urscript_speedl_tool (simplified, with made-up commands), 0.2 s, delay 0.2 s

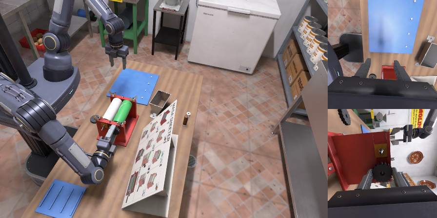R -166 819 595, 22 -1 97, -1 -100 -1, 49. L -190 718 966, 0 100 0, 96 0 -27, 60. Base. Camera 933, 6 73 68, 100 -8 0

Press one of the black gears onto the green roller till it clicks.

right: speedl(in_tool([-0.003, 0.001, 0.007, 0.00, 0.00, 0.00]), a=5)
right: rq_move(163)
left: speedl(in_tool([0.000, 0.000, 0.000, 0.00, 0.00, 0.00]), a=5)
left: rq_move(116)
set_base([0.000, 0.000, 0.00])
